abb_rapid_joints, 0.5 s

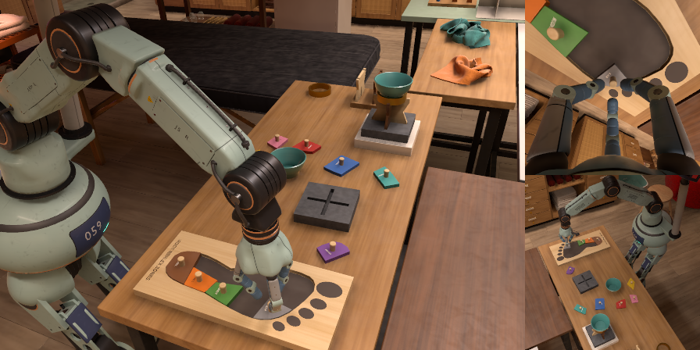R joints 15 44 74 3 53 -22, 582 -161 918, 3 0 -100, 100 8 3, 28, tips 0 -22 147, 19 11 147, -19 11 146. Torso joints 287. Base. Camera 779 -671 1570, -29 76 -58, 95 30 -7
MoveAbsJ [15.4,44.3,74.4,3.2,53.0,-21.6], vmax, fine, tool0;
g_MoveTo 27.9;
Set_thumb [0.0,-21.7,146.9];
Set_index [18.9,10.8,146.8];
Set_middle [-19.2,11.4,146.5];
Set_torso [287.2];
Set_base [0.0,0.0,0.0];

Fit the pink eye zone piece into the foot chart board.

MoveAbsJ [14.0,39.4,76.1,2.9,56.2,-21.4], vmax, fine, tool0;
g_MoveTo 28.1;
Set_index [18.8,10.8,146.9];
Set_middle [-19.1,11.5,146.5];
